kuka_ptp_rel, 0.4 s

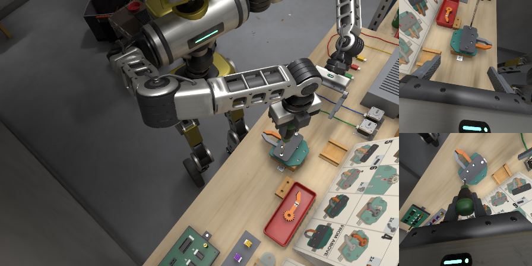R joints 112 3 -104 82 -67 81 86, 427 52 234, 2 1 -100, 20 98 1, 29. L joints 82 87 -106 121 -56 35 -65, 364 225 119, 26 -72 -65, -94 -34 0, 110. Torso joints 466. Base. Camera 661 -258 881, -49 14 -86, 50 85 -15

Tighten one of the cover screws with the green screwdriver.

R: PTP_REL {A1 -4.35, A2 0.58, A3 5.32, A4 -0.66, A5 -4.45, A6 4.02, A7 -49.97}
R: GRIP(0.0)
L: PTP_REL {A1 -0.01, A2 0.00, A3 0.00, A4 -0.02, A5 0.05, A6 0.00, A7 -0.06}
